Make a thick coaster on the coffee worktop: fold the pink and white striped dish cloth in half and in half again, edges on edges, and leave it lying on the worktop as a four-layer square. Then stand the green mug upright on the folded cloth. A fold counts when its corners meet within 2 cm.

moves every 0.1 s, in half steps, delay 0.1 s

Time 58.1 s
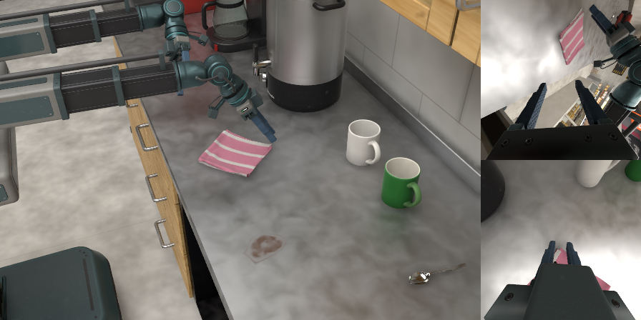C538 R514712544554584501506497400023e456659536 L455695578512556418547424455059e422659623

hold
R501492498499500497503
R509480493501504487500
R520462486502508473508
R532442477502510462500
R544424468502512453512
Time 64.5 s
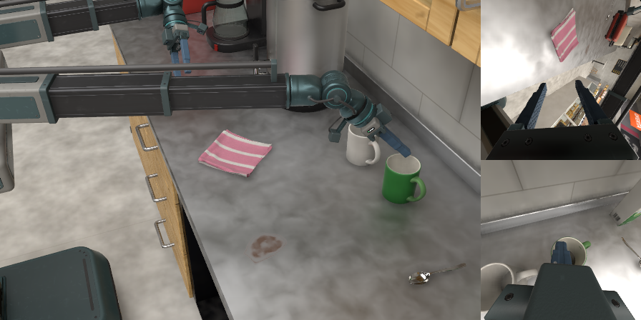C538 R589694499571570496494500400000e519650501 L455686578512556418547424455059e422650623

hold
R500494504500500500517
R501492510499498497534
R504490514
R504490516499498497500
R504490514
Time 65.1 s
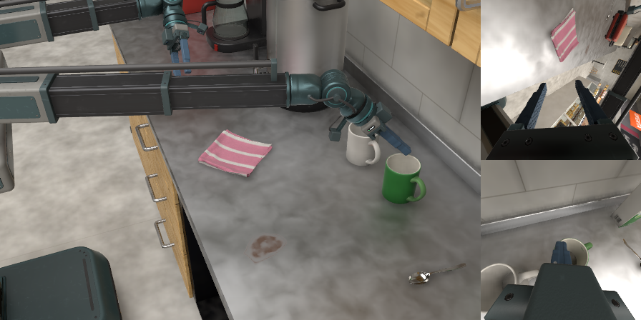C538 R590694500572569496495500400000e519650502 L455686578512556418547424455059e422650623

R501492510
hold
R498494503500500500500
hold
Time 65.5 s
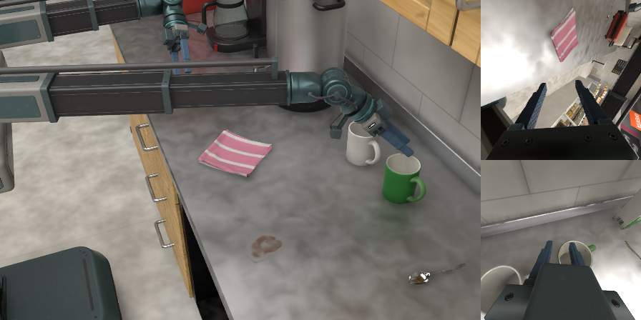C538 R591694503573568497495500400034e520650504 L455686578512556418547424455059e422650623

hold
hold
hold
R498494499
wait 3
R497498501 L497500501
R497512501e500518500 L497514501e502518501
R497528501e500534500 L497530501e502534501
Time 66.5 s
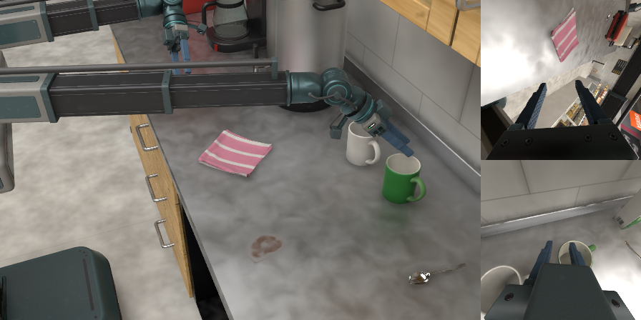C538 R591695503573568497495500400034e520651503 L455687578512556418547424455059e422651623

R499538502e502542501 L498540499e503542499
R500536500e500542500 L498538499e502542501
R497522501e500530500 L497526501e502530501
hold
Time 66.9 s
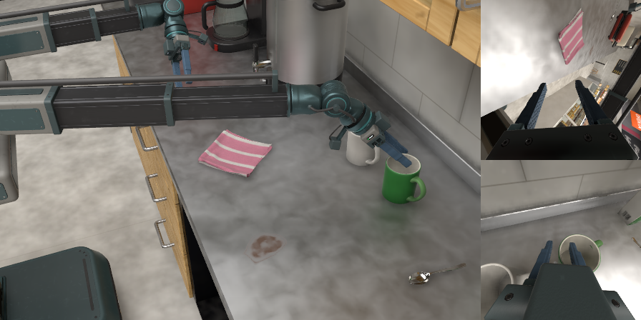C538 R591703503573568497495500400034e520660503 L455695578512556418548424455059e422660622

R497494501
hold
hold
hold
R497494501500500500466
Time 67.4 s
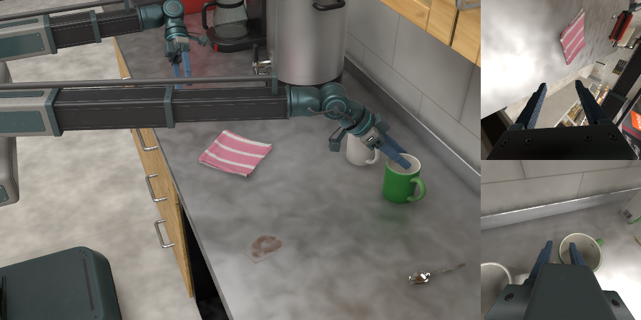C538 R591703503573568497495500400034e520660504 L455695578512557418548424455059e422660622

hold
hold
hold
hold
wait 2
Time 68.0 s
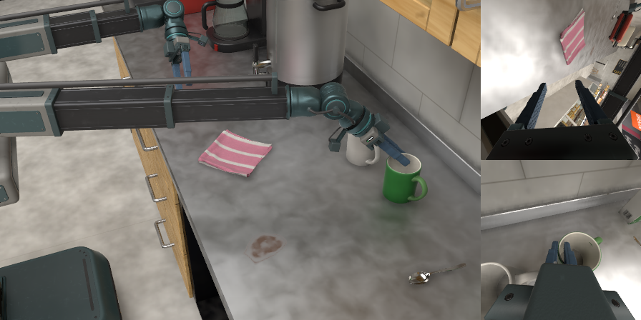C538 R591703503573568497495500400009e520660504 L455695578512557418547424455059e422660622

hold
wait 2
R498492499 L500494500
R498480499e499486497 L500482500e502486501
R497462501e500470500 L497466501e502470501
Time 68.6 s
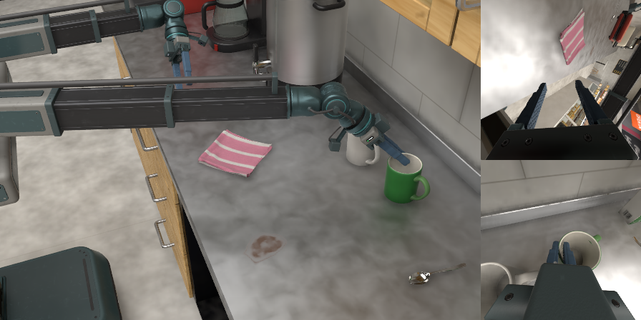C538 R591702503573569497495500400009e520658503 L455694578512556418548424455059e422658623

R497450501e499460502 L496454500e500460500
R496450500498500499500e499460502 L496456500e502460501
R497464501e499472502 L497468501e502472501
hold
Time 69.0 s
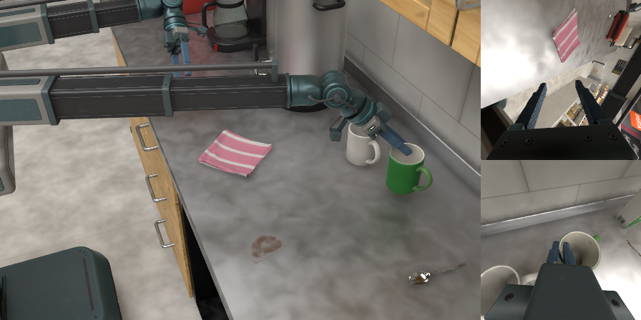C538 R591694502573568497495500400009e520652503 L455687578512557418548424455059e422652622

hold
hold
hold
R472494497
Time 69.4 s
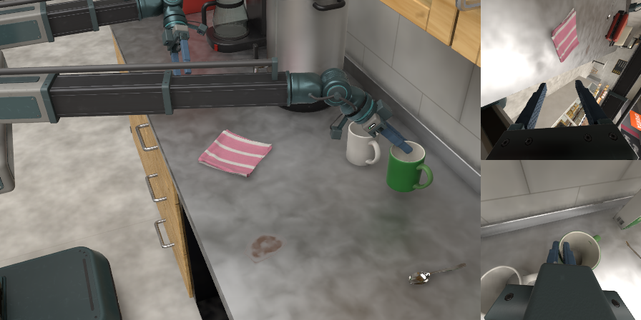C538 R591694503573568497495500400009e520651504 L455686578512556418548424455059e422651622

R446494494
R416492493
R399492494
R391494501
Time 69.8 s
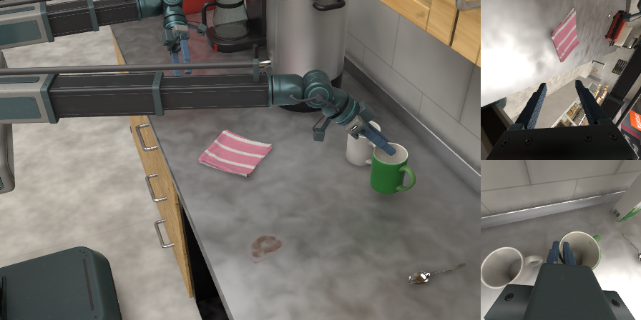C538 R575694501573568497495500400009e504651502 L455686578512556418548424455059e422651622

R392494506
R394494514
R395496522
R394496530498498499500
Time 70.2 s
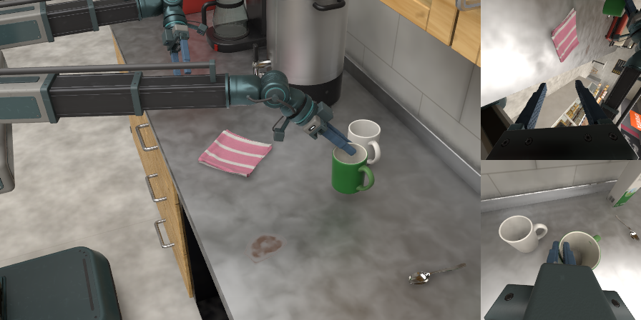C538 R556694503573568497495500400009e487651504 L455686578512556418548424455059e422651623

R396496534498496499500
R400496541500496500500
R403496547500496500500
R404496553500496500500
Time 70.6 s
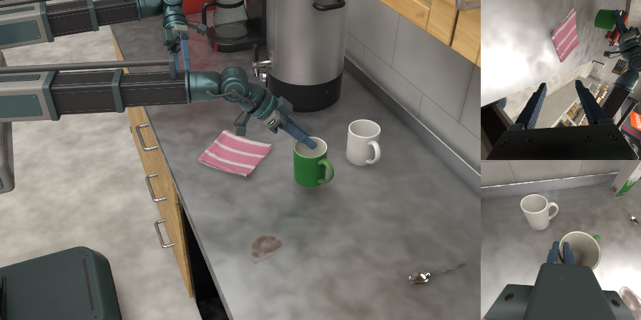C538 R531694512573568499498500400009e460651511 L455686578512556418548424455059e422651623

R408496555500494500500
R411496561500492500500
R413496565498492499500
R416496569498494499500
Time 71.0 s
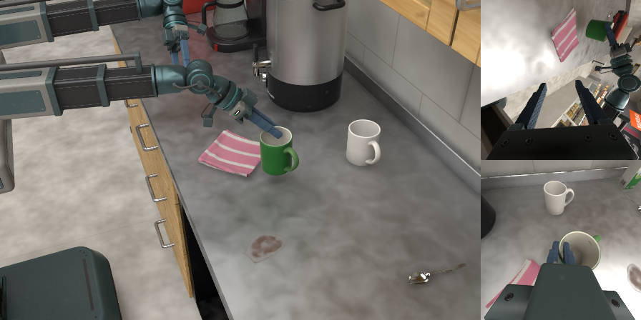C538 R515694523573568502502500400009e446651517 L455686578512556418547424455059e422651623

R417496574500492500500
R422496577500492500500
R429496577500492500500
R445496563500492500500
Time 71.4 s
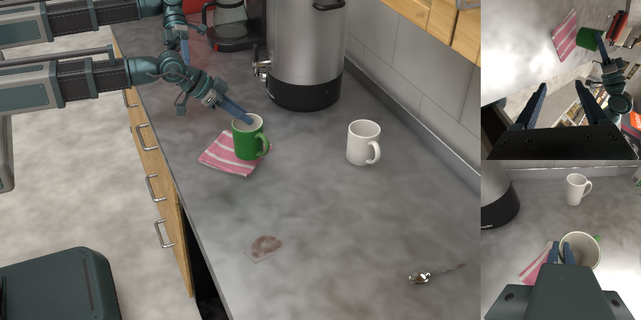C538 R498694539573568505507500400009e429651528 L455686578512556418547424455059e422651623

R460496544
R480496523
hold
hold
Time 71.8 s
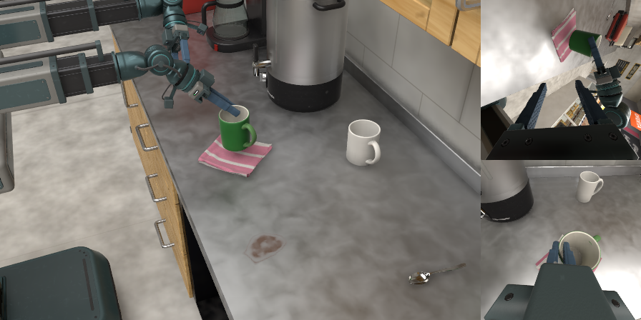C538 R491694547573568507510500400009e422651534 L455686578512556418547424455059e422651623

hold
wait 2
R498500499 L498502499
R498514499e500518500 L498516499e500518500
R498530499e500534500 L498530499e500534500
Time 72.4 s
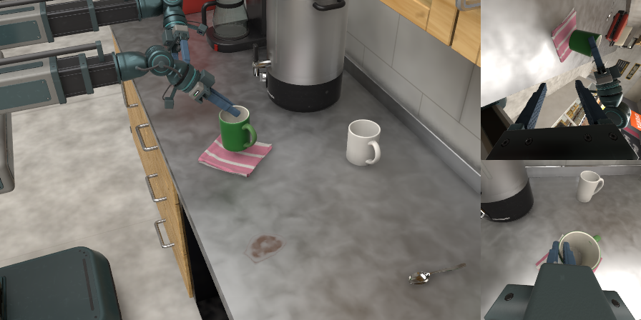C538 R491695547573568507510500400009e422652534 L455688578512557418547424455059e422652622

R497536501e498542499 L498538499e500542500
R497530501e498536499 L497532501e500536500
R496516500e500520500 L497516501e500520500
R497502498
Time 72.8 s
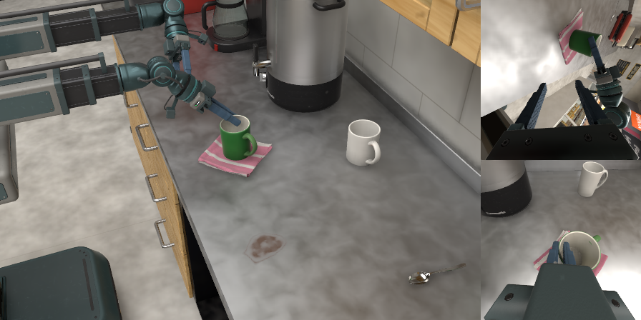C538 R491702547573568507510500400009e422658534 L455694578512556418548424455059e422658622

hold
R498496499500500500500
L498498499
R500498500500500500525
hold
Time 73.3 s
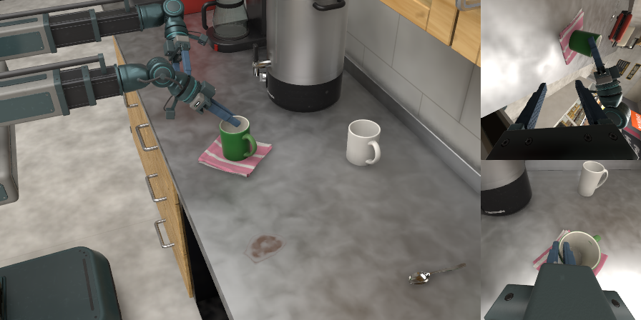C538 R491702547573568507510500401009e421659534 L455695578512556418547424455059e422659623

R498498499
hold
hold
hold
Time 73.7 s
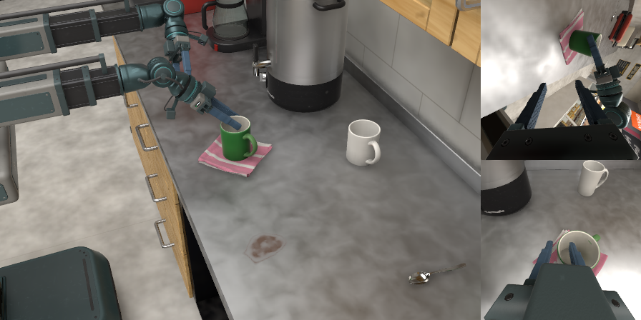C538 R491702547573568507510500400034e422659534 L455695578512556418548424455059e422659622

hold
R494488499501500494500
R487478499503500488500
R478462498502500480500
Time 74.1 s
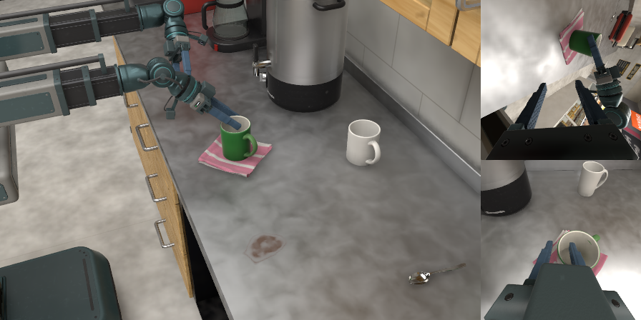C538 R491701547574567507510500400034e421659534 L455695578512556418548424455059e422659622

R472450497502500473512
R468442500502500469500
R467440501502500469530
R479442508503498472500
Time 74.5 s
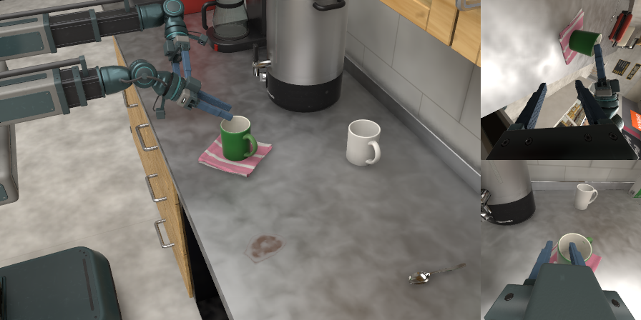C538 R486693546584553508510500400034e409659533 L455695578512556418547424455059e422659622

R496446519504498474534
R505450526503500476500
R505454531502500478509
R498464527503500483500
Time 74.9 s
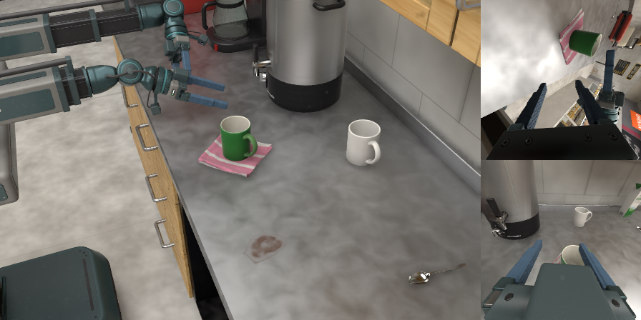C538 R484682550593536510510500401076e403659534 L455695578512556418548424455059e422659623

R496474519502500489500
R496484511501500494500
hold
hold
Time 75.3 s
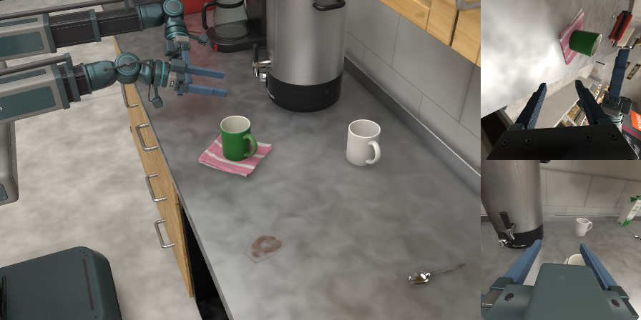C538 R484677555596528510510500401080e401659538 L455695578512556418547424455059e422659623

hold
hold
hold
R498498499
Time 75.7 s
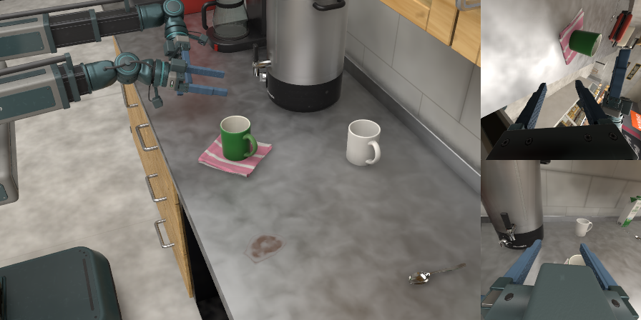C538 R484676555596528510510500401080e401659538 L455695578512556418547424455059e422659622

hold
hold
hold
hold
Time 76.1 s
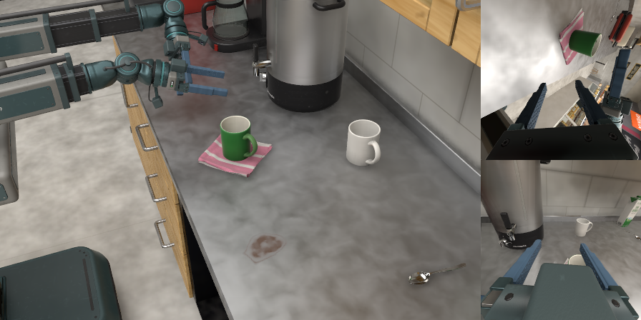C538 R484677555596528510510500401080e401659538 L455695578512556418547424455059e422659622

done
